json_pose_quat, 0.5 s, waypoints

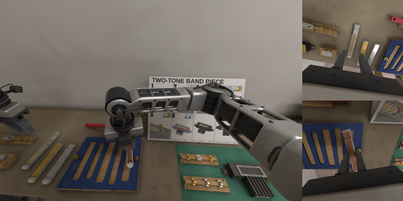R 363 -23 95, 2 -1 -100, -13 -99 1, 19. L 533 345 133, 0 0 -100, -38 -92 0, 38. Base. Camera 123 -28 470, 76 -26 -59, -32 -95 0
{"right": {"position": [0.363, -0.023, 0.095], "rotation": [0.005, 0.998, -0.064, 0.010], "gripper": 0.019}, "left": {"position": [0.533, 0.345, 0.133], "rotation": [0.000, 0.981, -0.196, 0.001], "gripper": 0.038}, "base": [0.000, 0.000, 0.000]}

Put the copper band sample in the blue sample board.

{"right": {"position": [0.395, 0.091, 0.073], "rotation": [0.005, 0.988, -0.153, 0.020], "gripper": 0.000}, "left": {"rotation": [0.002, 0.980, -0.199, -0.002]}}
